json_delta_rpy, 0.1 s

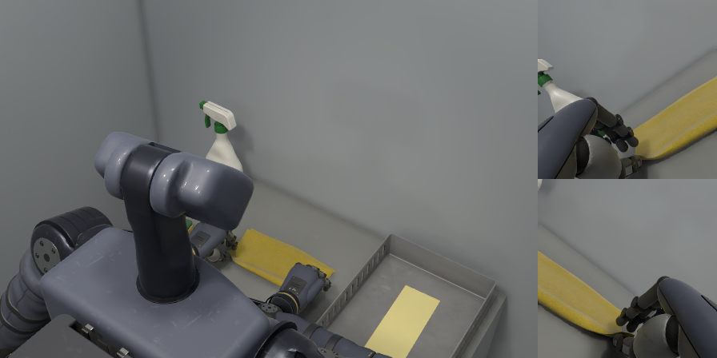R 482 59 834, 55 7 -84, 83 8 55, 10, tips 15 34 124, 21 58 128, 4 58 126, -13 58 123, -30 62 111. L 474 265 834, 55 0 -84, -84 -4 -55, 10, tips 15 -34 124, 21 -58 126, 4 -60 126, -13 -59 123, -30 -62 111. Camera -337 -444 1943, 62 45 -64, 59 -81 -1

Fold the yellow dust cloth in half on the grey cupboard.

{"right": {"position": {"x": -4.3, "y": 0.0, "z": -0.5}, "grip": 0.40, "middle": {"middle_x": 0.0, "middle_y": 1.1, "middle_z": -0.6}, "little": {"little_x": 1.0, "little_y": -4.7, "little_z": 0.7}}, "left": {"position": {"x": -4.7, "y": -1.0, "z": 0.7}, "grip": 0.41, "index": {"index_x": 0.8, "index_y": -1.2, "index_z": -0.7}, "middle": {"middle_x": 0.0, "middle_y": -4.7, "middle_z": -0.4}}}
